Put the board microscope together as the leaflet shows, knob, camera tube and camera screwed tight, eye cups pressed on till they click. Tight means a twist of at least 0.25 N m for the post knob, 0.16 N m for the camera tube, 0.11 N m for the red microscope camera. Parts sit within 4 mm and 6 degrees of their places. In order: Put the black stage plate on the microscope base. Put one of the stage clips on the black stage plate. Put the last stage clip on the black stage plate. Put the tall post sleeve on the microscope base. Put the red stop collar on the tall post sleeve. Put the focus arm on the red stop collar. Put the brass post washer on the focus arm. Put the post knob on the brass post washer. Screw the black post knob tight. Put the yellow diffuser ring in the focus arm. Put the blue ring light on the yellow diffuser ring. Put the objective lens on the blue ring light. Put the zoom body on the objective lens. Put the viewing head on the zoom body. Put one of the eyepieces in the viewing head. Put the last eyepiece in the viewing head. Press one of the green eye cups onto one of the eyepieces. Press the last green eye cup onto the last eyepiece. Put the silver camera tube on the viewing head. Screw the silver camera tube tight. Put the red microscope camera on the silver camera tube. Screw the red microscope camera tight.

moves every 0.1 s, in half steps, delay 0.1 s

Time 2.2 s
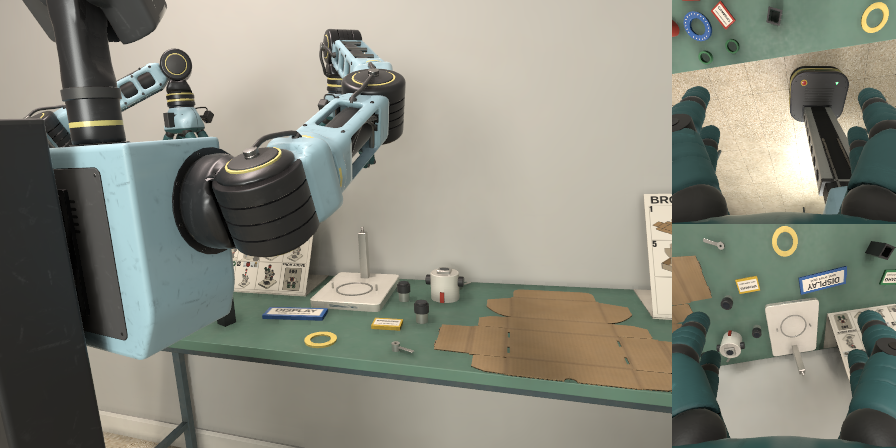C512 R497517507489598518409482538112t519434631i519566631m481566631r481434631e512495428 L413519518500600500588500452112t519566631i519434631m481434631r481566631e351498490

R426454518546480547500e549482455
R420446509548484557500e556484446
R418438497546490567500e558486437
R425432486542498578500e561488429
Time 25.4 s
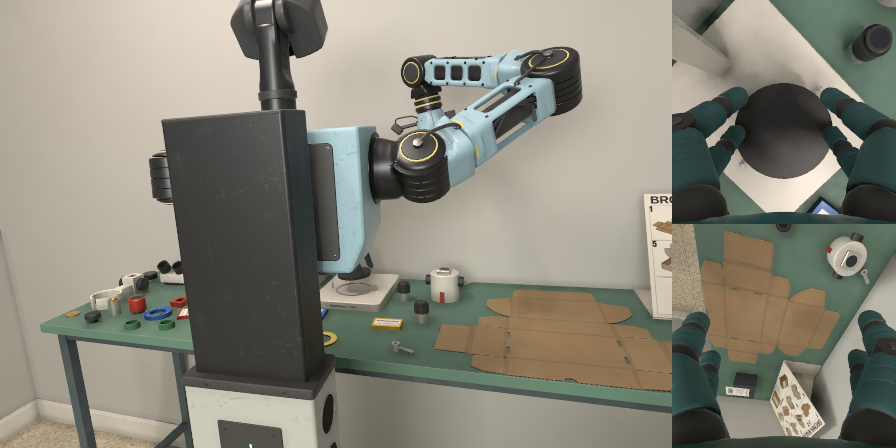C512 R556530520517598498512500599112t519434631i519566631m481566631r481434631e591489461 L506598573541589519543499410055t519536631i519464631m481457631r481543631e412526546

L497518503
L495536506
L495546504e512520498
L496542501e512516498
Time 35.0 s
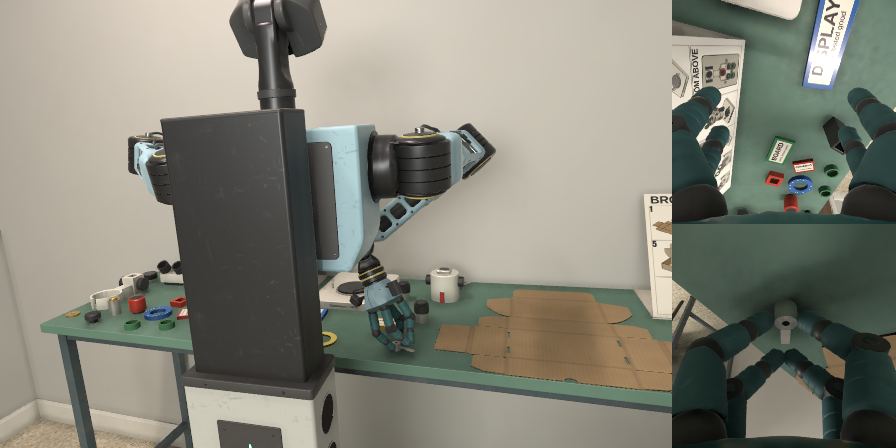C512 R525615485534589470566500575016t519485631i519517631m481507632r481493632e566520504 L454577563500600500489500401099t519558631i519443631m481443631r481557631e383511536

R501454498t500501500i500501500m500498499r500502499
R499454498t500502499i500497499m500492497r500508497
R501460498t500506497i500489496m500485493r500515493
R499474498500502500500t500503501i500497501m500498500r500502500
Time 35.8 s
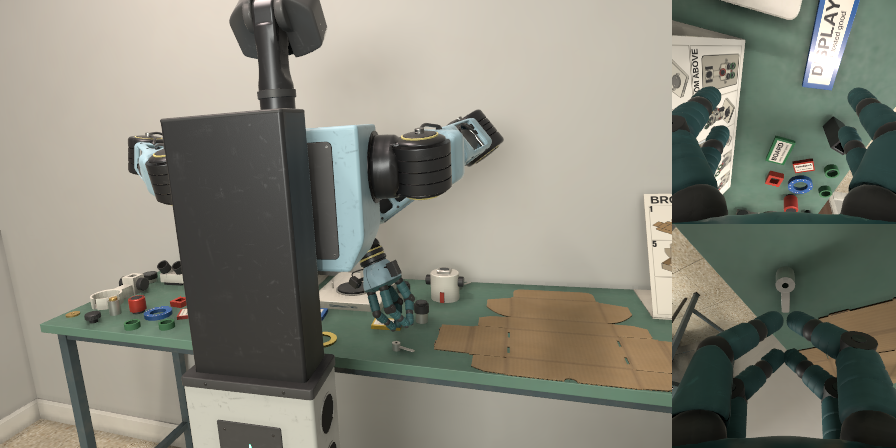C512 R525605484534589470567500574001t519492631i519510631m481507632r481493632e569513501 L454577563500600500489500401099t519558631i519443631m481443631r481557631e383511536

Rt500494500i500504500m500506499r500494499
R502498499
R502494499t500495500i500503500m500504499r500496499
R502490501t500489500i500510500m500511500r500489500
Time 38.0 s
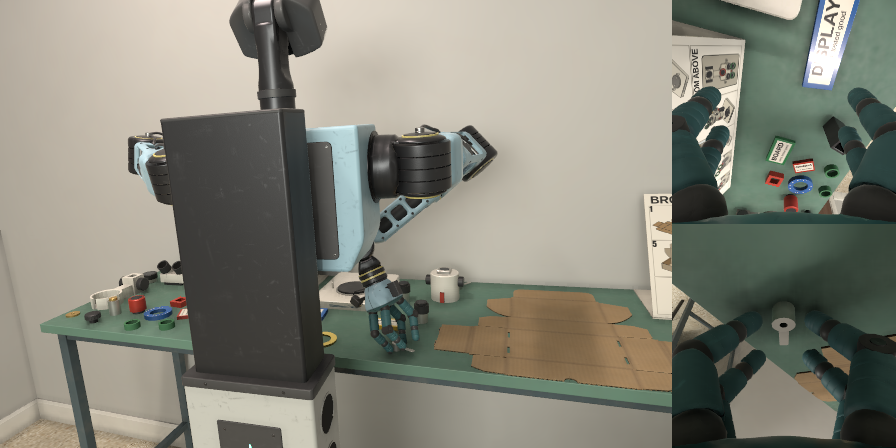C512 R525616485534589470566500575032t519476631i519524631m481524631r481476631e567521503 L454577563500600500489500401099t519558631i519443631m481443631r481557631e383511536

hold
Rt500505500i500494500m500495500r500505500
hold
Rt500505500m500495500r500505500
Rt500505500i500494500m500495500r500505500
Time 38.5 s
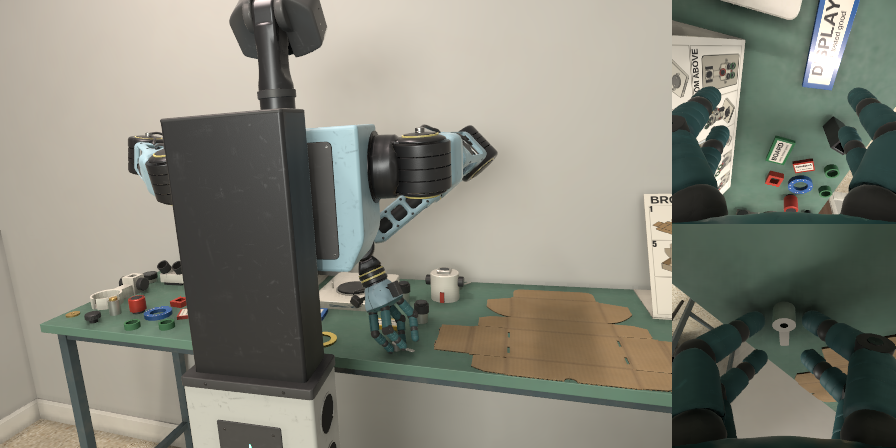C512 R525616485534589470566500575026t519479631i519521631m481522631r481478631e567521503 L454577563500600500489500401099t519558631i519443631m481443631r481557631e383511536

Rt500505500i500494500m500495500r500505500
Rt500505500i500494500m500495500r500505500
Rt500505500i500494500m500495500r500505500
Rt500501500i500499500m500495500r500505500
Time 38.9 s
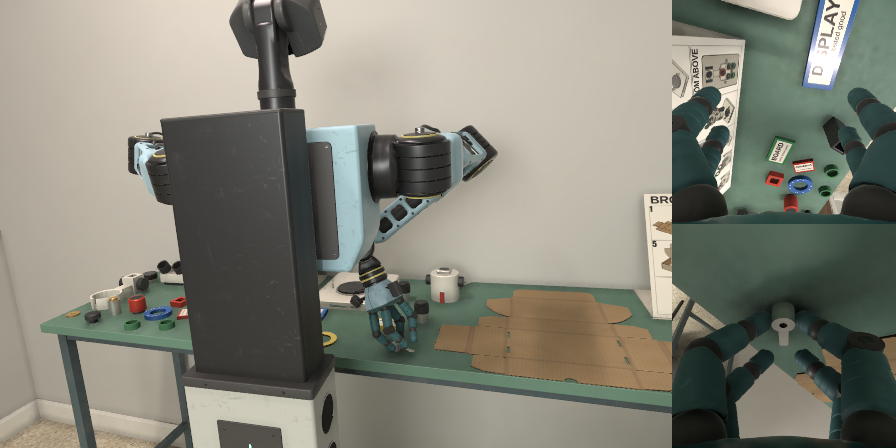C512 R525616485534589470566500575015t519484631i519515632m481516631r481484631e567521503 L454577563500600500489500401099t519558631i519443631m481443631r481557631e383511536

Ri500499499m500495500r500505500
Rt500500499m500495500r500505500
Rm500495500r500505500
Rm500495500r500505500
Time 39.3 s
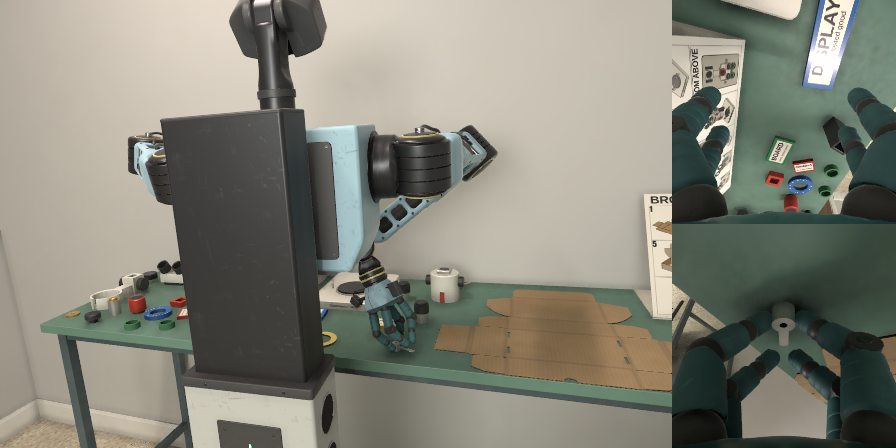C512 R525616485534589470566500575015t519484631i519515632m481511631r481489631e567521503 L454577563500600500489500401099t519558631i519443631m481443631r481557631e383511536

Rm500495500r500505500
Rt500503499i500495498m500497498r500503498
R502492499t500507498i500489496m500492496r500508496
R502480499t500511496i500483493m500486492r500514492
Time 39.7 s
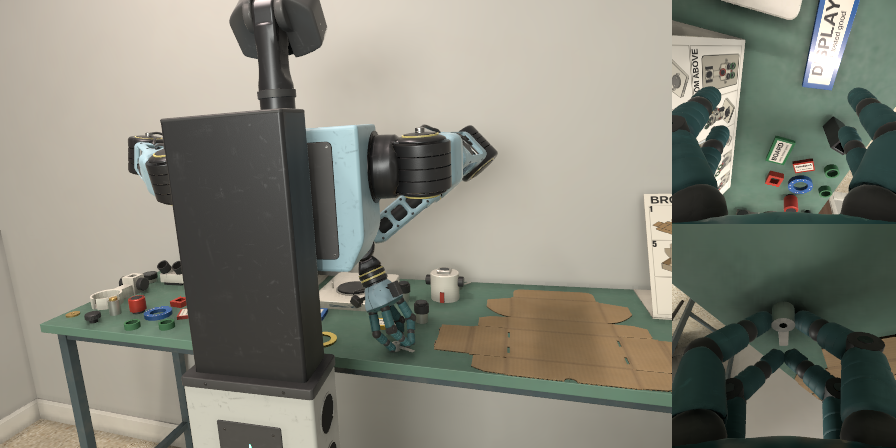C512 R525616485534589470566500575014t519484631i519515631m481507631r481493631e567521503 L454577563500600500489500401099t519558631i519443631m481443631r481557631e383511536

R502468499i500483493
R499458498t500510496m500486493r500514493
R499452498t500510496
R499456498
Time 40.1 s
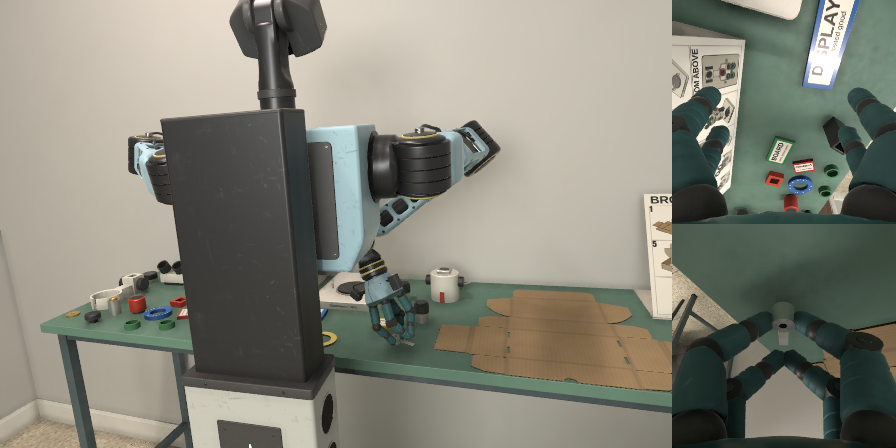C512 R525611485534589470566500575011t519486631i519513631m481506630r481494630e568518502 L454577563500600500489500401099t519558631i519443631m481443631r481557631e383511536

R501466498
R501482498
hold
hold
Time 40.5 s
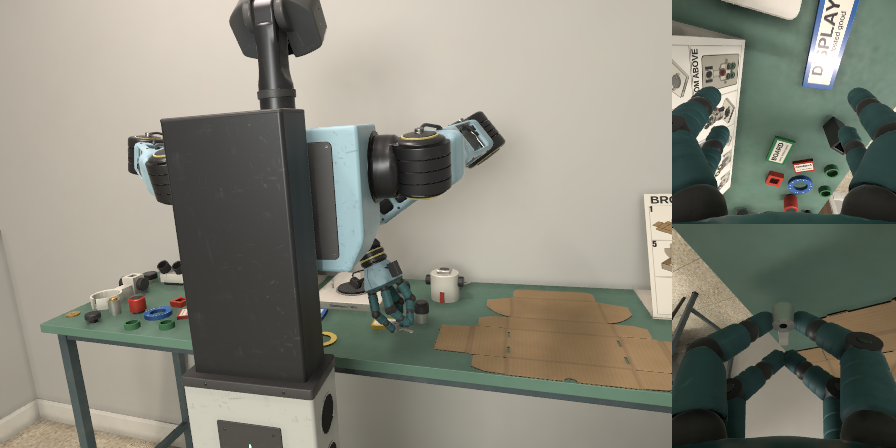C512 R525605485534589470566500575011t519486630i519513631m481506630r481494630e570514501 L454577563500600500489500401099t519558631i519443631m481443631r481557631e383511536

hold
R494476508499496502500
R489454518498490507500
R488452531494474514500
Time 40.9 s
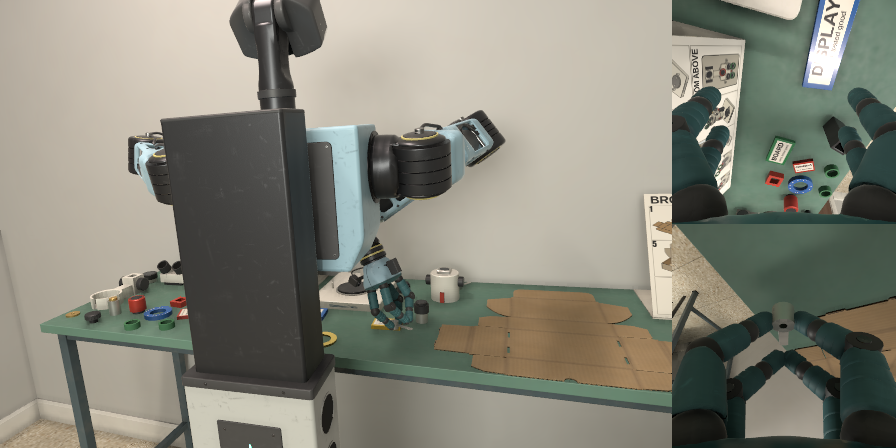C512 R524603486534589470565501576011t519486630i519513631m481506630r481494630e570513501 L454577563500600500489500401099t519558631i519443631m481443631r481557631e383511536

R491470540492458523500
R495486545490448528500
R497494547490444530500
R497496547493444531500
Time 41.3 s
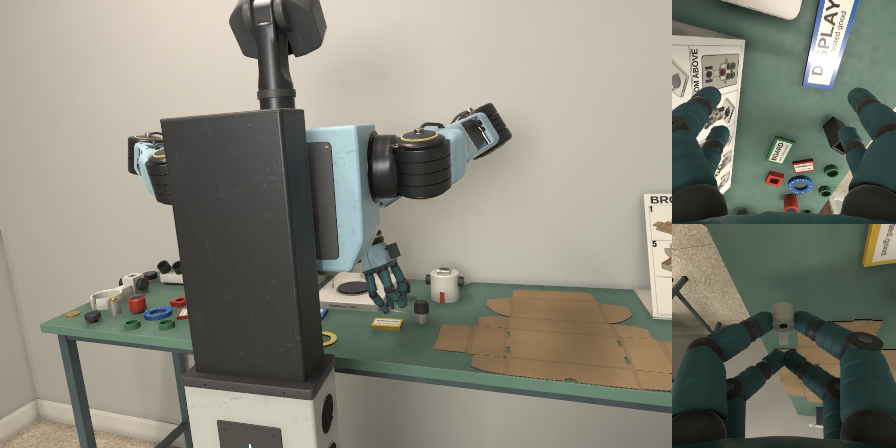C512 R523598493528592473543513589011t519486630i519513631m481506630r481494630e573510498 L454577563500600500489500401099t519558631i519443631m481443631r481557631e383511536

R498496549495444531500
R497496547496442528500
R499498546498440528500
R499498546500440527500
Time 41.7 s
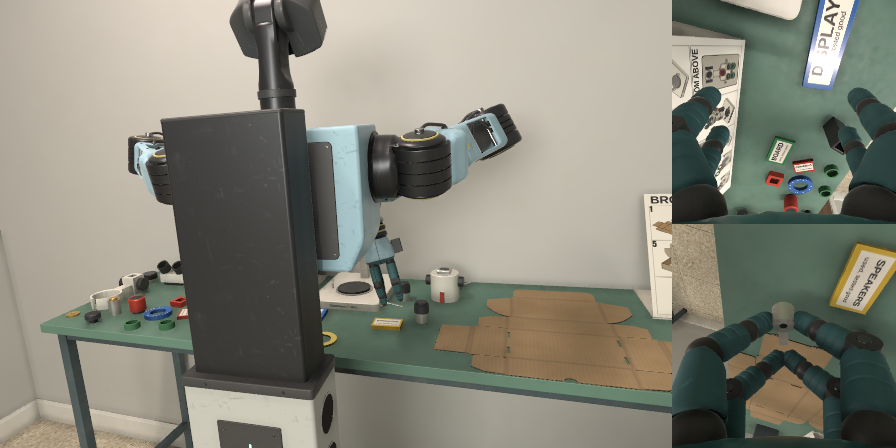C512 R522597502519596478507522597011t519486630i519513631m481506630r481494630e577510495 L454577563500600500489500401099t519558631i519443631m481443631r481557631e383511536

R497498547500442527500e515500487
R497496547501440525500
R497496547503440524500
R497496547505440524500
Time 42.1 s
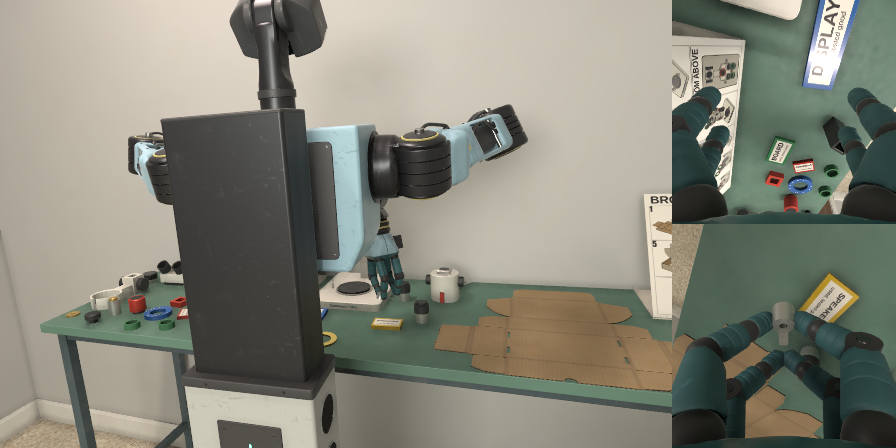C512 R521597511511598483468520592011t519486630i519513631m481506630r481494630e579511493 L454577563500600500489500401099t519558631i519443631m481443631r481557631e383511536

R497498547505440524500
R497498547507440523500
R497498547508440521500
R497496547510438520500e503506497
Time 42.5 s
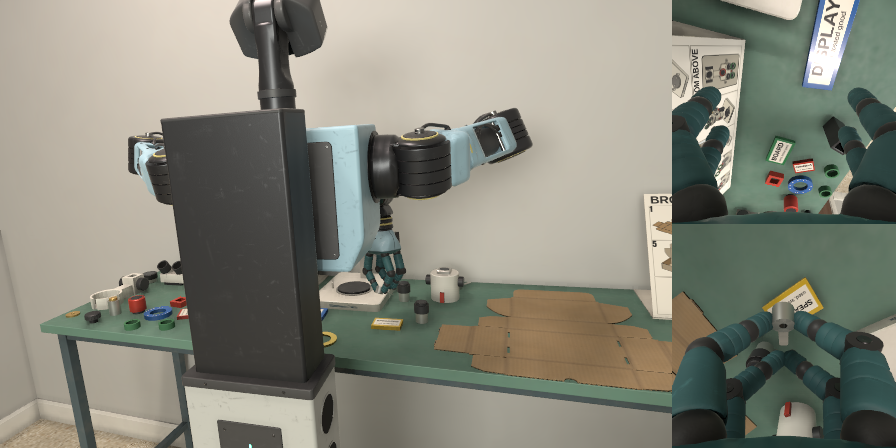C512 R521597519503599487438512577011t519486630i519513631m481506630r481494630e581513492 L454577563500600500489500401099t519558631i519443631m481443631r481557631e383511536

R497498547510438520500e503502497 L499498498
R497498547512438519500
R499498546514440519500
R499496546516440518500
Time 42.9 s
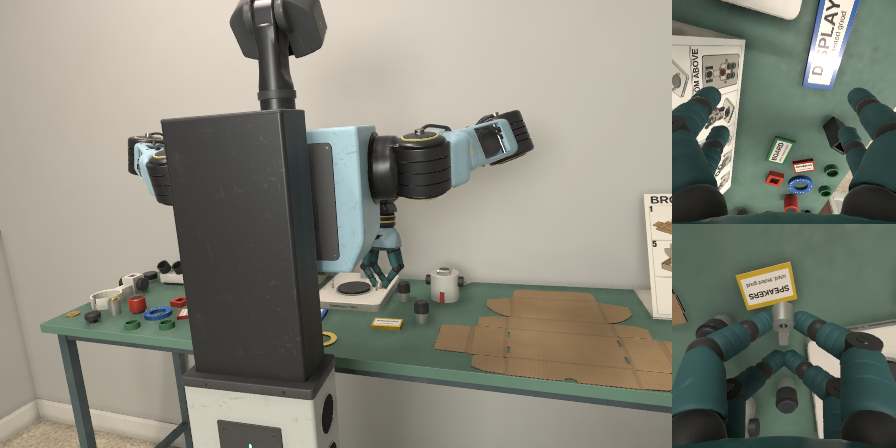C512 R520596529493600493410497544011t519486630i519513631m481505630r481494630e582514491 L454577563500600500489500401099t519558631i519443631m481443631r481557631e383511536

R497496547516440518500
R497496547517440516500
R497498547519440515500
R497498547521440515500
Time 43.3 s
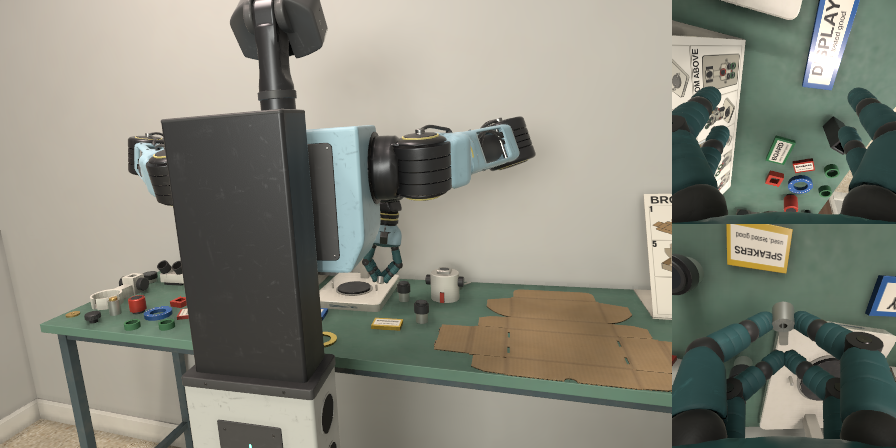C512 R519596538484599498402484508011t519486630i519513631m481506630r481494630e582516491 L454577563500600500489500401099t519558631i519443631m481443631r481557631e383511536

R497498545523440514500e499514502
R497498545524440512500e495512506
R497496545524440512500e495510506
R497496547526442511500
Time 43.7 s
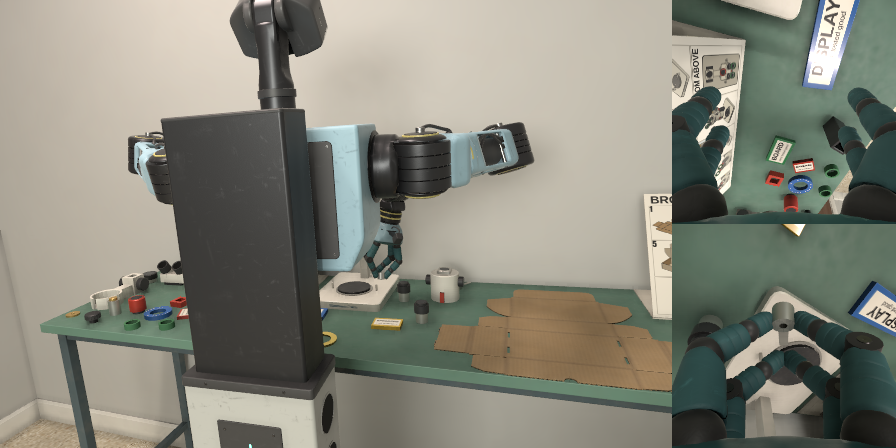C512 R518596546476597504408478469011t519486630i519513631m481505630r481494630e582519491 L454577563500600500489500401099t519558631i519443631m481443631r481557631e383511536

R497496547526442511500
R497498547528442510500
R497498547530442510500
R497498547531444507500
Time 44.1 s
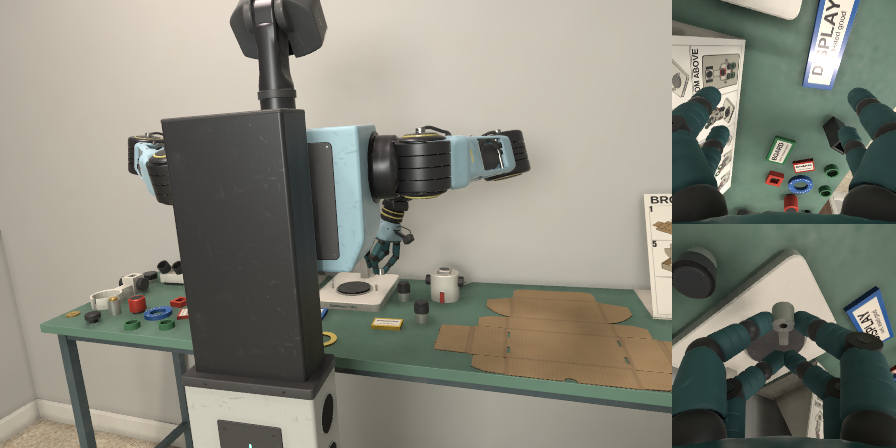C512 R517595555467594508427480435011t519486630i519513631m481506630r481494630e581522492 L454577563500600500489500401099t519558631i519443631m481443631r481557631e383511536

R497498547533444507500
R495504545535446506500
R492514544533450507500e481528514
R489532533524464503500e477530515
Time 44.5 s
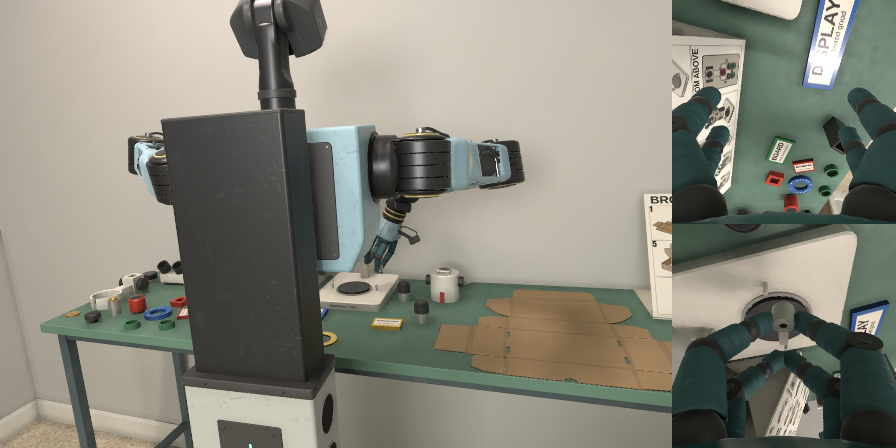C512 R517596564459590513454492411011t519486630i519513631m481505630r481494630e579527493 L454577563500600500489500401099t519558631i519443631m481443631r481557631e383511536

R485542521515480502500e477524515
R488534508e483522511
Re493508504
R499502498502500499500
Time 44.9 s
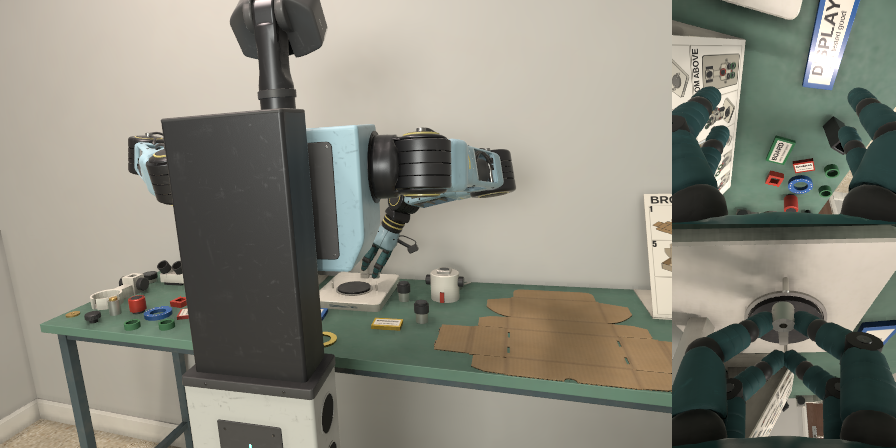C512 R514602568456588515466499406011t519486630i519513631m481506630r481494630e576532496 L454577564500600500489500401099t519558631i519443631m481443631r481557631e383511536

hold
hold
R499514496
R496528495498498501500
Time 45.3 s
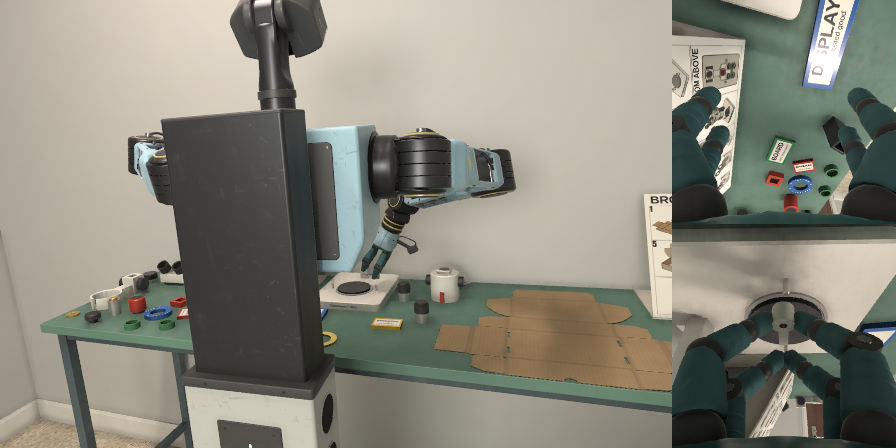C512 R514602568456588516466500406011t519486630i519513631m481505630r481494630e576532496 L454577563500600500489500401099t519558631i519443631m481443631r481557631e383511536

R496534495
R499530496
R501526498
R501524496
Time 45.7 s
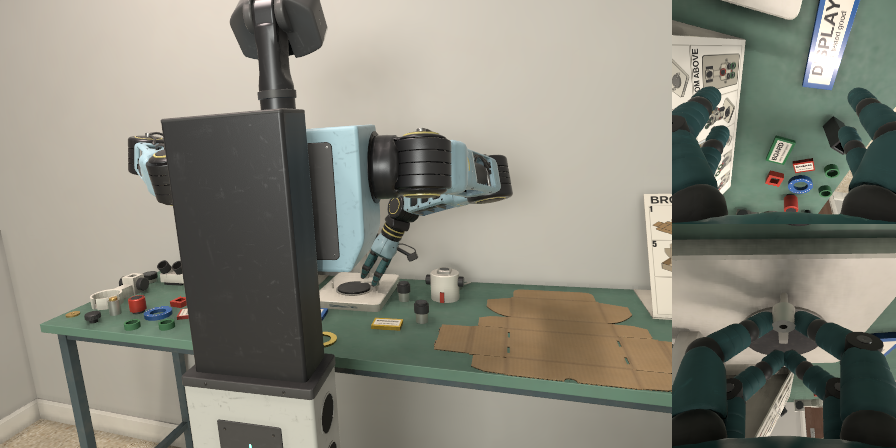C512 R514608568455588514467499406011t519486630i519513631m481506630r481494630e574535496 L454577563500600500489500401099t519558631i519443631m481443631r481557631e383511536

R501518498
hold
R499500498
hold
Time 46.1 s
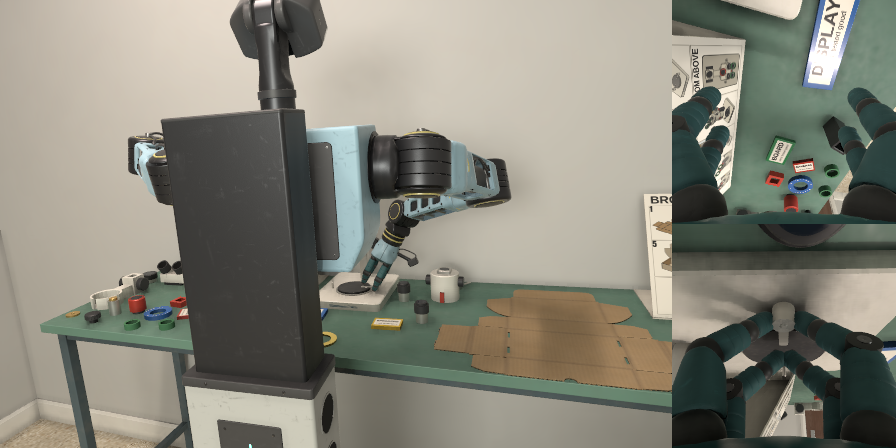C512 R514611568455588514467499406011t519486630i519514631m481506630r481494630e574536496 L454577564500600500489500401099t519558631i519443631m481443631r481557631e383511536

hold
hold
hold
hold
hold
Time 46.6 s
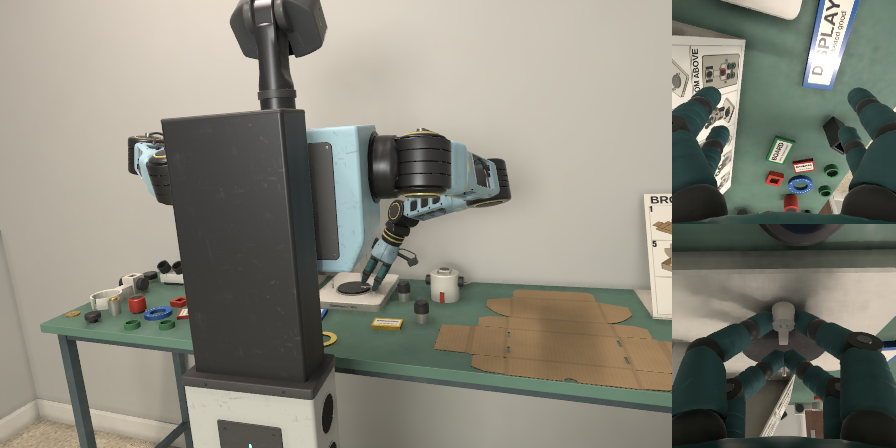C512 R514610568455588515467499406011t519486630i519513631m481506630r481494630e574536496 L454577563500600500489500401099t519558631i519443631m481443631r481557631e383511536

Rt500505498i500491497m500493497r500507497
Rt500501500i500501500m500501500r500501500
Rt500498500i500502500m500502500r500498500
Rt500496500i500504500m500504500r500496500
Rt500490500i500508499m500513500r500486500
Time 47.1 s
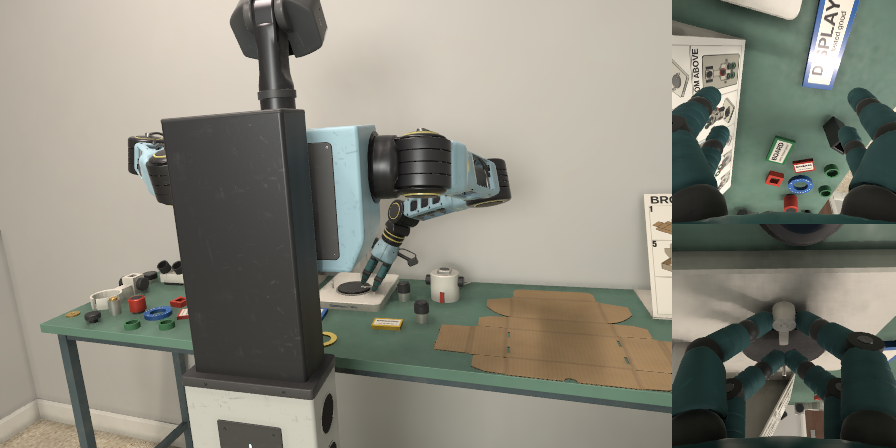C512 R514610568455588515467499406014t519485631i519516631m481507631r481493631e574536496 L454577563500600500489500401099t519558631i519443631m481443631r481557631e383511536

Rt500491500m500513500
Rt500496501i500504500r500489501
Rm500506500r500494500
Rt500502500
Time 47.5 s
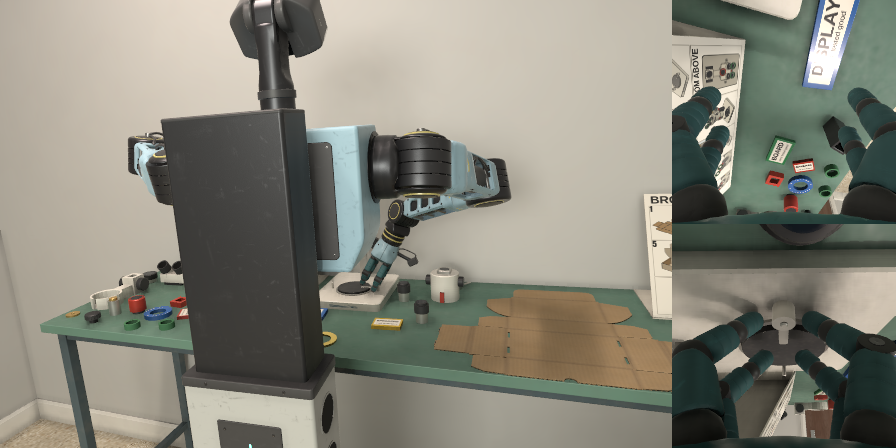C512 R514610568455588515467499406030t519476631i519522631m481519631r481481631e574536496 L454577563500600500489500401099t519558631i519443631m481443631r481557631e383511536

Rr500498500
hold
hold
R505488494
R512472492
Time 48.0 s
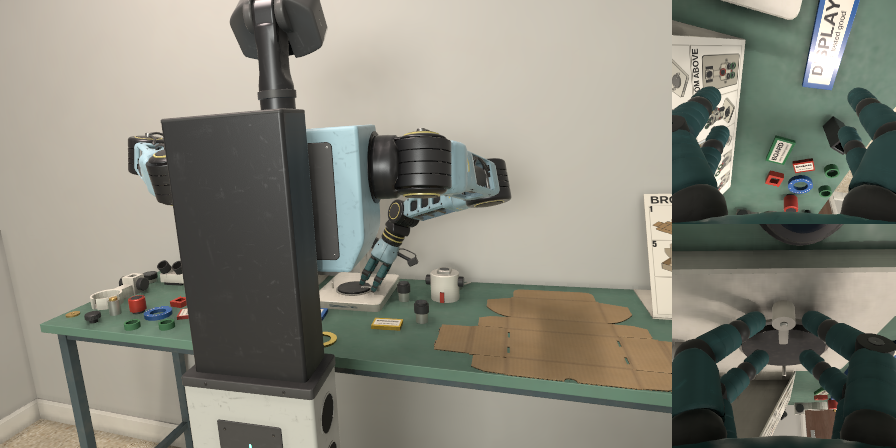C512 R514610568455588515467499406028t519478631i519522631m481521631r481478631e574536496 L454577563500600500489500401099t519558631i519443631m481443631r481557631e383511536

R521458492
R524452491
R520460490
R511474495
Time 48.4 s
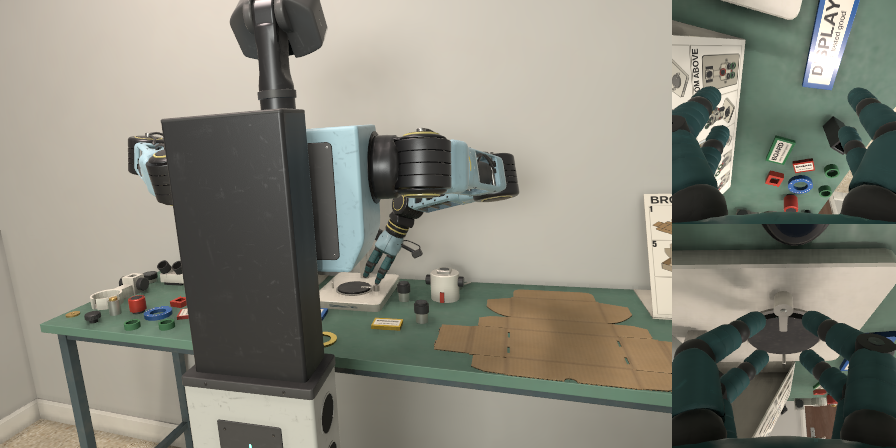C512 R517604567456588515467499406028t519478631i519522631m481522631r481478631e577534494 L454577563500600500489500401099t519558631i519443631m481443631r481557631e383511536

hold
hold
hold
hold
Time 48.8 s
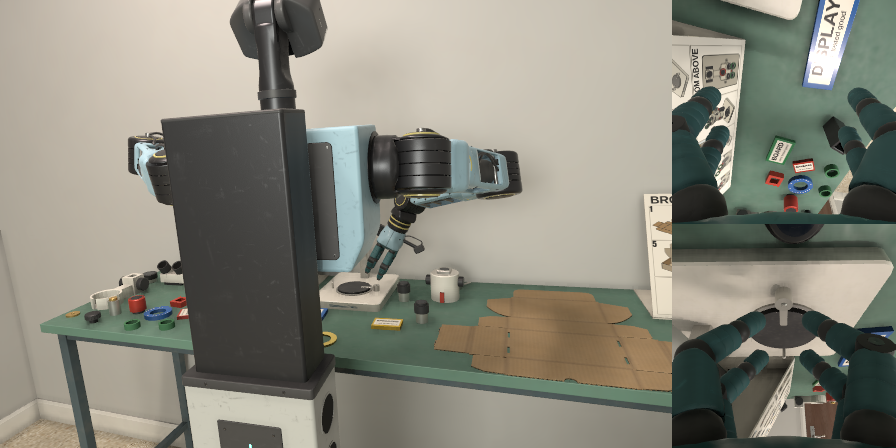C512 R518601566455588515467499406028t519478631i519522631m481522631r481478631e578532493 L454577564500600500489500401099t519558631i519443631m481443631r481557631e383511536

R516488499497512497500e504486499
R536476502494526493500i500498500r500501500e511474495
R556462506491542490500i500499500r500500501e519458488
R569456507490552488500i500500499r500500501
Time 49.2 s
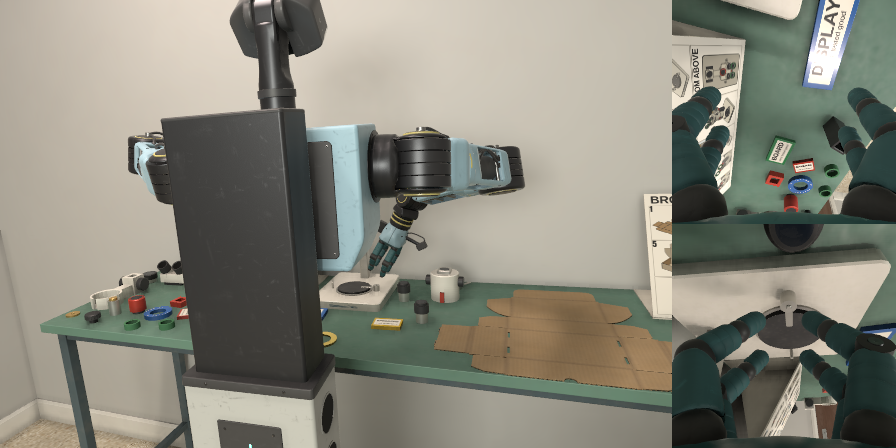C512 R522599567459590517458498409027t519478631i519521631m481522631r481479631e579530493 L454577564500600500489500401099t519558631i519443631m481443631r481557631e383511536

R578450510491560490500i500501500r500499500
R582450509493562490500i500499500r500502499
R582456509495564491500i500500501r500500499
R582466509498564492500
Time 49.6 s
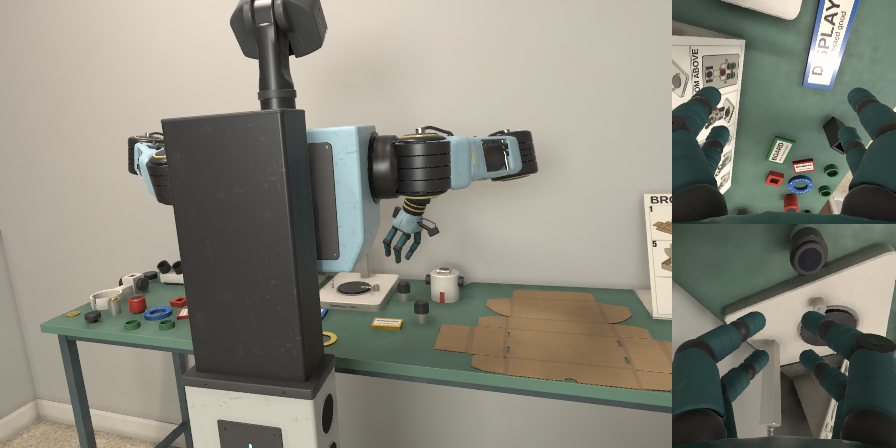C512 R536591569472593524428497430027t519478631i519521631m481522631r481479631e584523489 L454577563500600500489500401099t519558631i519443631m481443631r481557631e383511536

R583478511500564494500
R584488510501564496500i500499499r500501500e512482484
R584502510503564495500t500503499i500493498m500495499r500506499e509484487
R587512512507564496500t500499500i500499499m500501500r500499500
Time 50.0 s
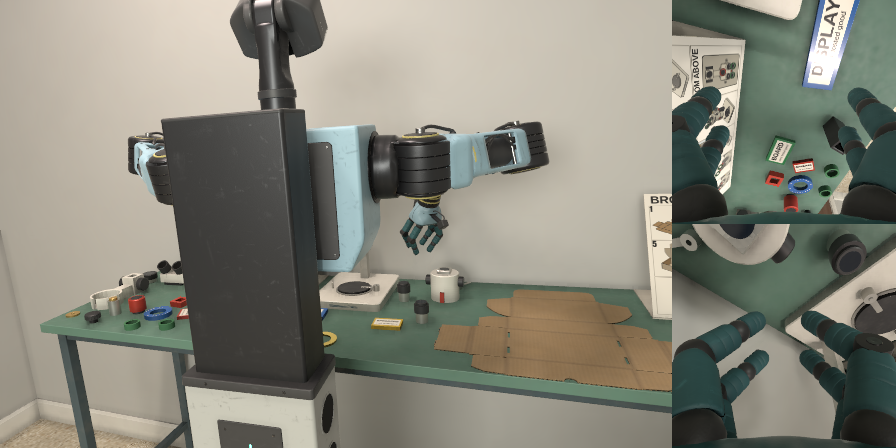C512 R552587571487594532407500464026t519478631i519521631m481522631r481479631e587519485 L454577563500600500489500401099t519558631i519443631m481443631r481557631e383511536

R587524512510564497500t500503500i500495499m500496499r500504499
R587532512512564498500t500499501i500502501m500501501r500499501
R585542512515560500500t500500501i500502501r500499501
R577552514515554502500i500503501
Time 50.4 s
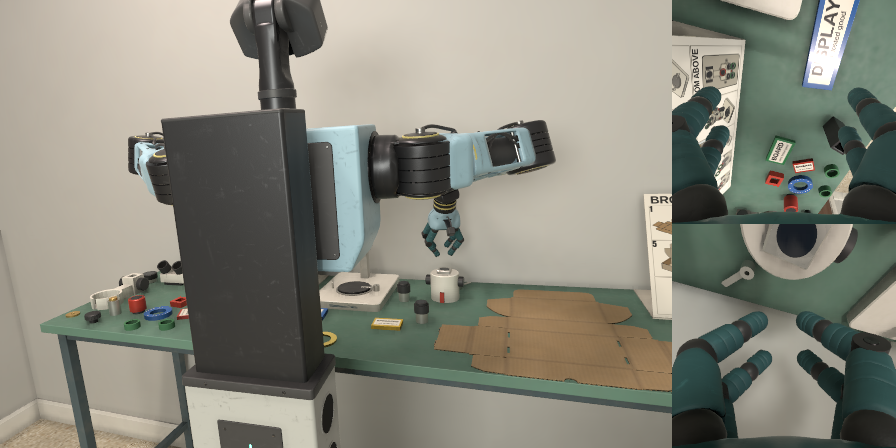C512 R567592574502592540400501503022t519480631i519518631m481520630r481481631e589519482 L454577563500600500489500401099t519558631i519443631m481443631r481557631e383511536

R555556515511538501500
R531552514506522500500
R511534509504508499500i500501500
R501516504
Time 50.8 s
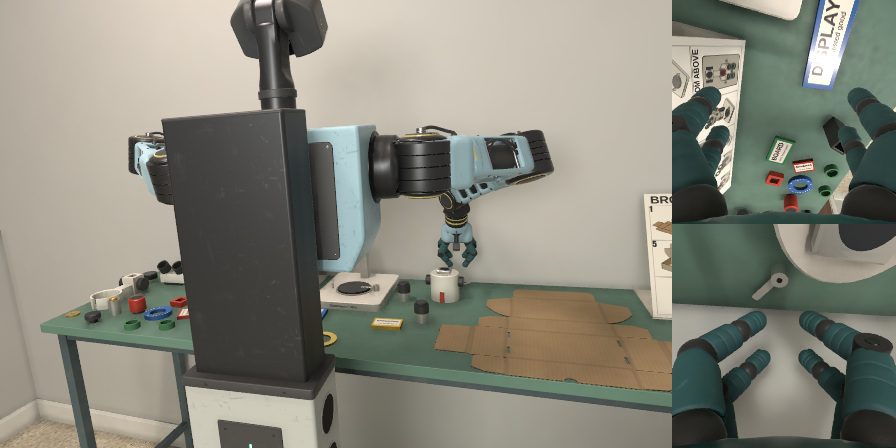C512 R577601577511589543403500525025t519479632i519520631m481521631r481480631e588523483 L454577563500600500489500401099t519558631i519443631m481443631r481557631e383511536

hold
hold
hold
hold
hold
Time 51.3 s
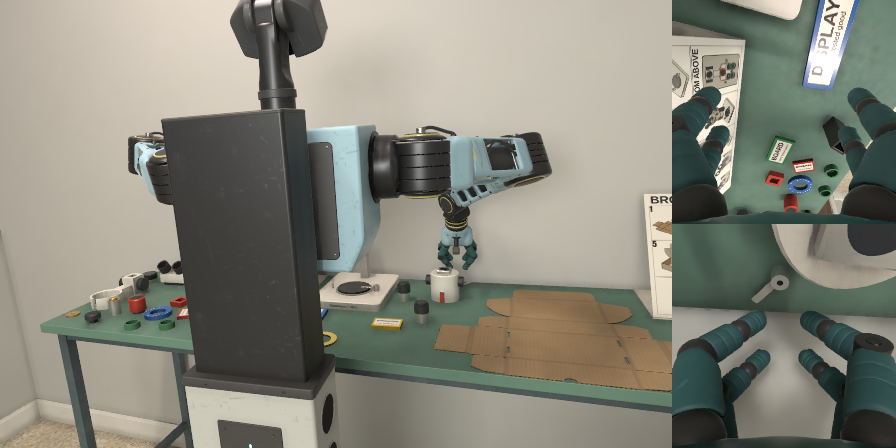C512 R577602578511589544403500525026t519479632i519520631m481521631r481480631e588524484 L454577563500600500489500401099t519558631i519443631m481443631r481557631e383511536

R497478490
R496456480498500501500
R499436461494500502500e522466470
R501428439490500503500e527462457
R506438417487500504500e532466440
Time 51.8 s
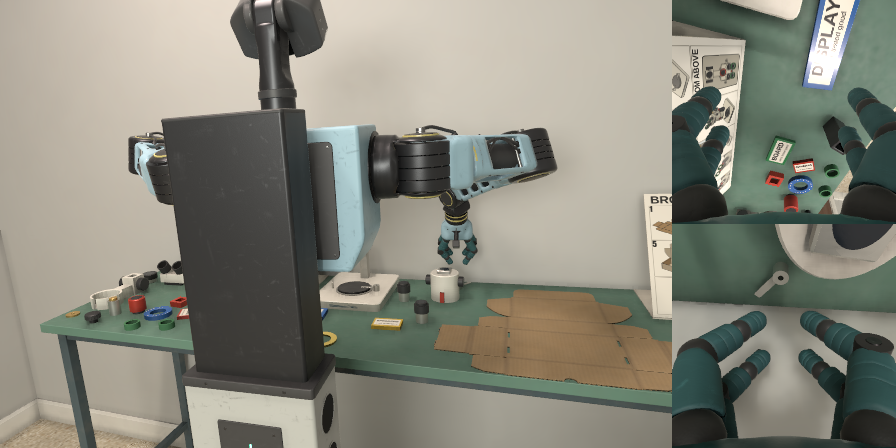C512 R577596575511590543403500525026t519479632i519521631m481521631r481480631e590521481 L454577563500600500489500401099t519558631i519443631m481443631r481557631e383511536

R511456403483500505500e533476430
R515476395480500504500e529490431
R515488397480500504500e525494430
R514494414483500505500e518498442
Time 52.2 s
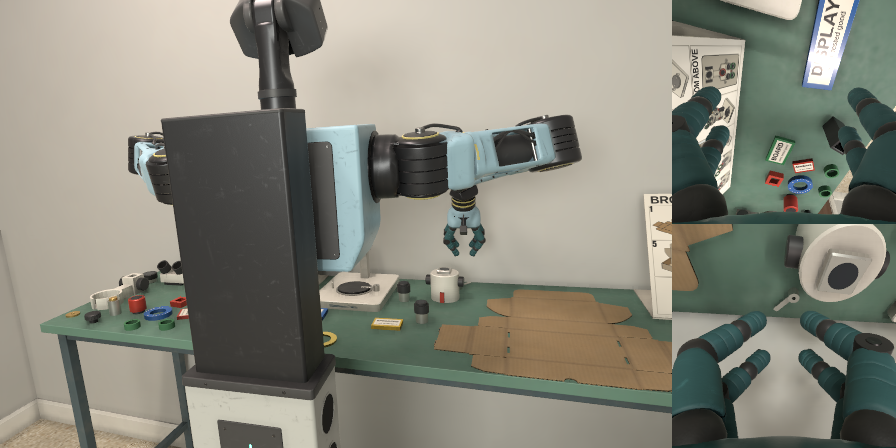C512 R578588559509593536403500525026t519479632i519521631m481521631r481480631e596517469 L454577563500600500489500401099t519558631i519443631m481443631r481557631e383511536

R510498434487500504500e510498464
R506498463490500503500e505502482
R501500483e501498496
Re499500504
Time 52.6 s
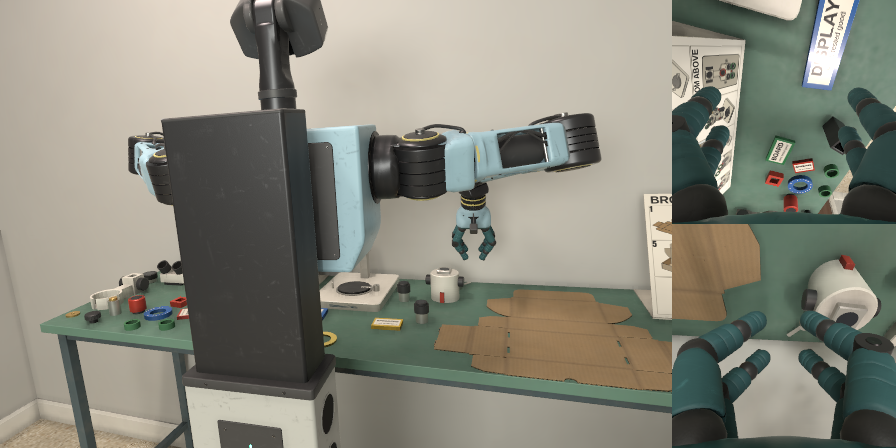C512 R581587547507596528403500525026t519479632i519521631m481521631r481480631e599516460 L454577563500600500489500401099t519558631i519443631m481443631r481557631e383511536

hold
hold
R499498496
B500500501
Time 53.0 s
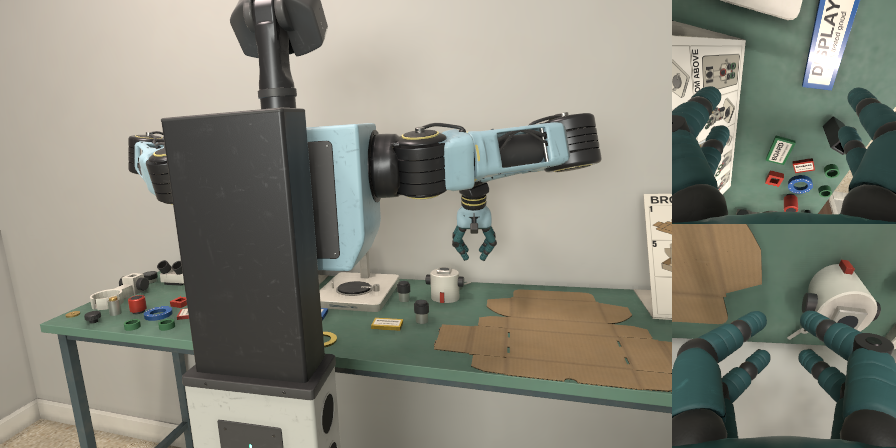C512 R581587546507596527403500525026t519479632i519521631m481521631r481480631e599516460 L454577563500600500489500401099t519558631i519443631m481443631r481557631e383511536

B501502510
B501506526
B502511543
B503514556
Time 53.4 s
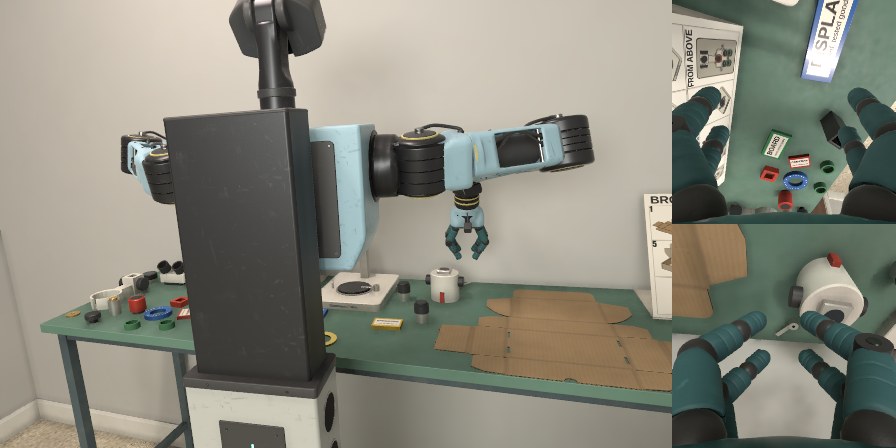C512 R574587552505596527402499520026t519479632i519521631m481521631r481480631e597516465 L447577563499600500494500400099t519558631i519443631m481443631r481557631e379511534

B503515562
R498498498 B503515561
B503513554
B502510541
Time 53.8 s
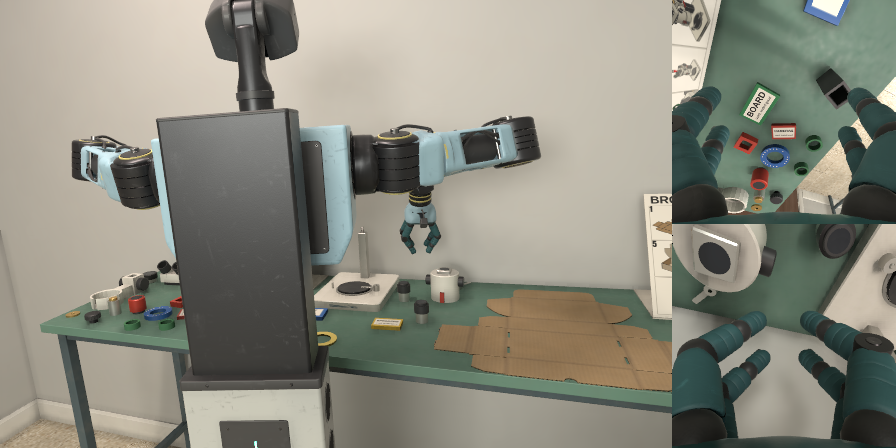C512 R546587572500596528400500502026t519479632i519521631m481521631r481480631e586516489 L419577560500600500512500401099t519558631i519443631m481443631r481557631e359511519

B501506523
hold
hold
hold
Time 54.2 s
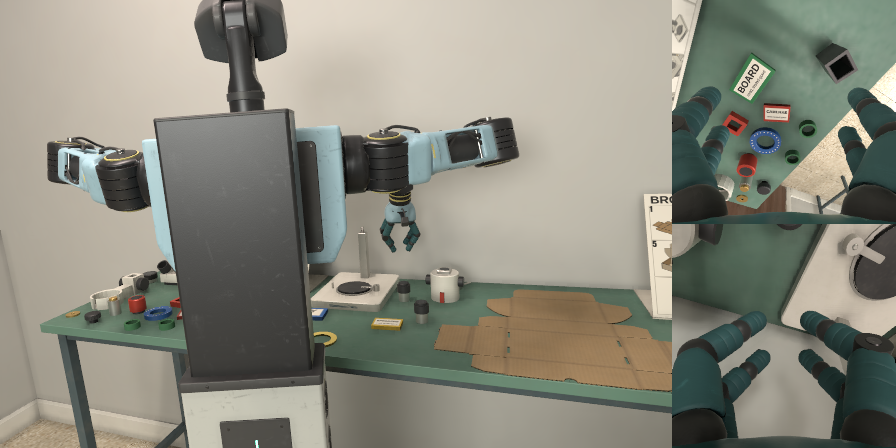C512 R537587577499596528400500496026t519479632i519521631m481521631r481480631e579516500 L410577558500600500518500402099t519558631i519443631m481443631r481557631e351511511

hold
hold
hold
R524504498498504500500 L490504502500516500500t500498501i500504501m500504501r500496501
